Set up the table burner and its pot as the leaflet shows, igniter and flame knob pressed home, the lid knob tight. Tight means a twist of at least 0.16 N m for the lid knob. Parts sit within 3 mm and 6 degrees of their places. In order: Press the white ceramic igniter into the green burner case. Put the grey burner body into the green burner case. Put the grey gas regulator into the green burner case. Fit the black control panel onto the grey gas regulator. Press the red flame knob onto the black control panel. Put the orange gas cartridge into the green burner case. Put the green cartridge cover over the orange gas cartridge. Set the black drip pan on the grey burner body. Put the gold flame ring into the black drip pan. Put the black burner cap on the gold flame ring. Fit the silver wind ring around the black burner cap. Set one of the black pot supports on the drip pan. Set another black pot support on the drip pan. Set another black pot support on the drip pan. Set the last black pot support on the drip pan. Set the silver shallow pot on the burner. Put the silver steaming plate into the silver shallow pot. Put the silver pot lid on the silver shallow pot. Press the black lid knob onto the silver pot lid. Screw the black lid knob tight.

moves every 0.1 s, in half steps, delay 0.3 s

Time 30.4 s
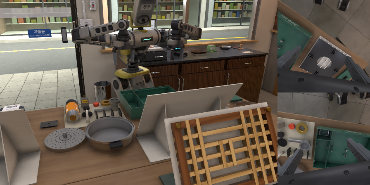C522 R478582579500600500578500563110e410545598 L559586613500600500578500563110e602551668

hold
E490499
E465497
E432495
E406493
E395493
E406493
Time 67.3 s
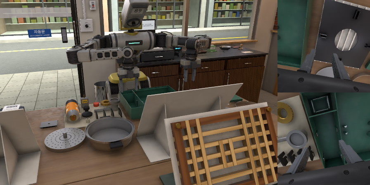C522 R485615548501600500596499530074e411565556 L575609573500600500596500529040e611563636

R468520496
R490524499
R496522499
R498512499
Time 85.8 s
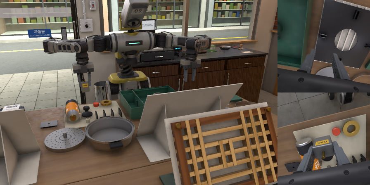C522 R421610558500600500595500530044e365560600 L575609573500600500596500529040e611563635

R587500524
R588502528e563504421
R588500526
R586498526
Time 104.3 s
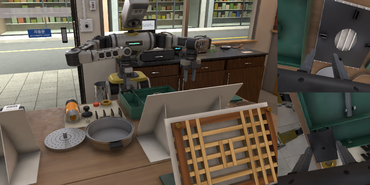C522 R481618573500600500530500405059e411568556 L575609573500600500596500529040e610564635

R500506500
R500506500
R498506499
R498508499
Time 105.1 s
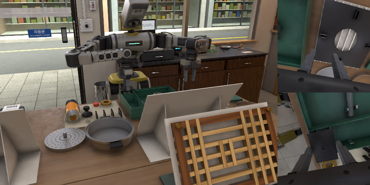C522 R480621573500600500530500405059e410570556 L575609573500600500596500529040e610564635

R500508500
R502508501
R500506500
R500506500
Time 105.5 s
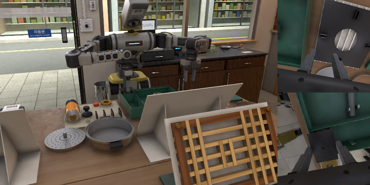C522 R480622573500600500530500405059e410571557 L575609573500600500596500529040e610564635

R500506500
R500506500
R500508500
R500508500e500496500
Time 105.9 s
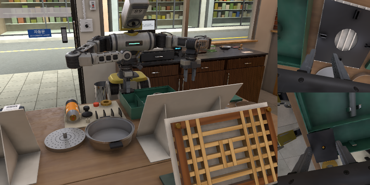C522 R480624573500600500530500405059e410572557 L575609573500600500596500529040e610564635

R500508500
R500508500
R498508499
R498500499
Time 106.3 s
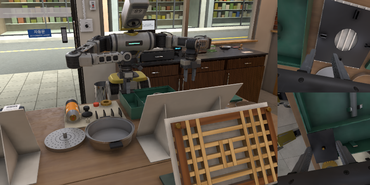C522 R481625573500600500530500405059e410572557 L575609573500600500596500529040e610563635

hold
hold
hold
hold
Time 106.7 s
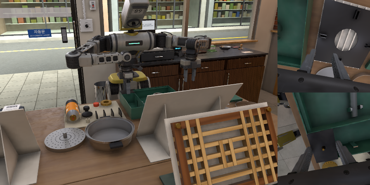C522 R481626573500600500530500405059e410572557 L575609573500600500596500529040e610563635

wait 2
R499500502
hold
R501502503502498501500
R502502501
R502502501500500500500
R500504500
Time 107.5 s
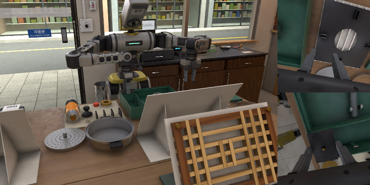C522 R481626573500600500530500405059e410572557 L575609573500600500596500529040e610563635

hold
R500504500
R500506500
R500508500
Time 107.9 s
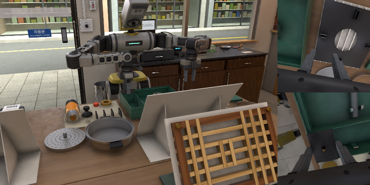C522 R481626573500600500530500405059e411572557 L575609573500600500596500529040e610563635

R500500500
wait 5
R500500500500500500514
R500498500500500500511
hold
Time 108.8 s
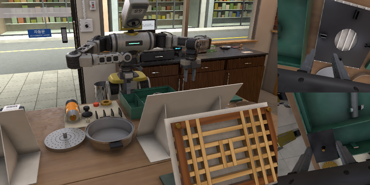C522 R481626573500600500530500405059e411572557 L575609573500600500596500529040e610563635

hold
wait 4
R497488501
R496474501
R496460501
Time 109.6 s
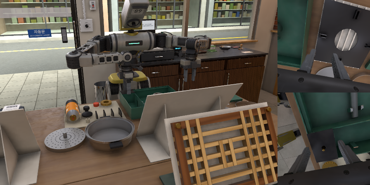C522 R481626573500600500530500405070e411572557 L575609573500600500596500529040e610563635

R494454500
R479458493
R458470487500500500496
R438484482
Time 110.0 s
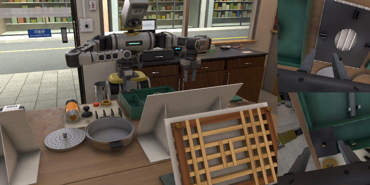C522 R480621574500600500530500405070e410569556 L575609573500600500596500529040e610563635

R425496478500502500496
R421502479502500501496
R421502479501500503496
R425502478499500502496
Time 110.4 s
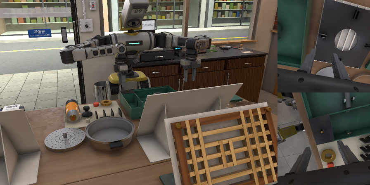C522 R472614571500600500530500405066e401566560 L575609573500600500596500529040e611563635

R427504479500500500496
R427504479500500500496
R429502479500500500496
R437510480499500502496
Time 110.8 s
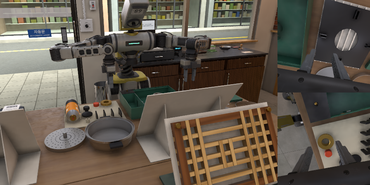C522 R457614567500600500530500405058e383565573 L575609573500600500596500529040e611563635

R447520481499500502496
R464538487
R478552491
R491554495
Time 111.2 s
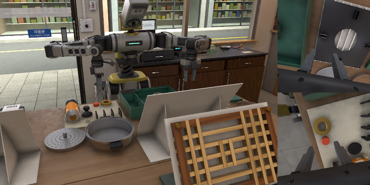C522 R439615562500600500530500405050e372563586 L575609573500600500596500529040e611563635

R500550500
R504538501
R502524501
R500512500
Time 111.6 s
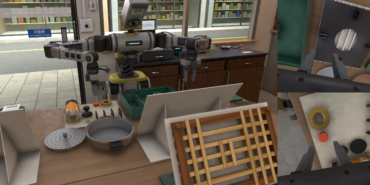C522 R434624560500600500530500405048e369564591 L575609573500600500596500529040e611563635

hold
hold
hold
R500502500
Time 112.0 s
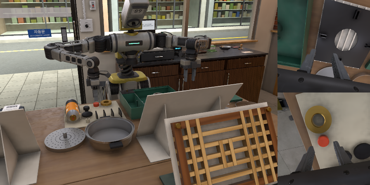C522 R434631560500600500530500405048e370566590 L575609573500600500596500529040e610563635

R500506500
R500510500
R500512500
R501512503
R501510503
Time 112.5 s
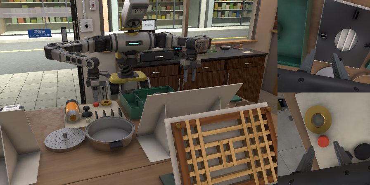C522 R434632560500600500530500405048e370566590 L575609573500600500596500529040e610563635

R499510502
R500512500
R500512500
R500512500
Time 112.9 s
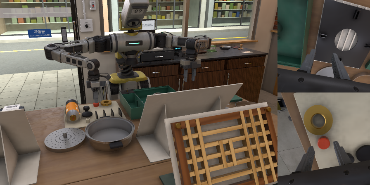C522 R434634560500600500530500405048e370567589 L575609573500600500596500529040e610563635

R500510500501502498500
R502510501
R500512500500500500500
R500512500
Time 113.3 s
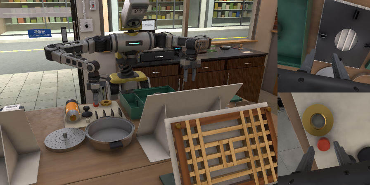C522 R434637560500600500530500405048e370567589 L575609573500600500596500529040e610563635

R500512500
R500512500
R500512500
R502510501
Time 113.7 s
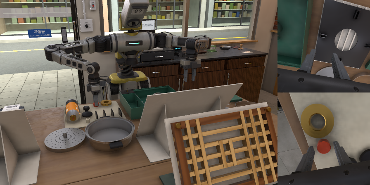C522 R434640560500600500530500404048e370568589 L575609573500600500596500529040e610563635

R502506501
hold
hold
R500500500500500500460
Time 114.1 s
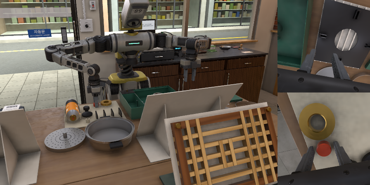C522 R435642560500600500530500404048e371569588 L575609573500600500596500529040e610563635

R500500500500500500460
R500500500500500500467
hold
hold
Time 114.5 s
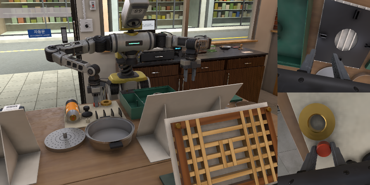C522 R435642560500600500530500404034e371569588 L575609573500600500596500529040e610563635

hold
R498486499
R499470497
R499454497
R497440501
R497426501
R501420503
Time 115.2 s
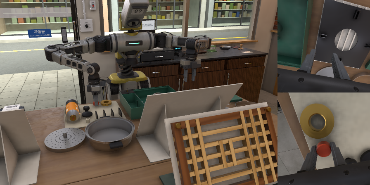C522 R434640560500600500530500404033e370568589 L575609573500600500596500529040e610563635

R509428505
R520442509e508488482
R537460510
R553474513
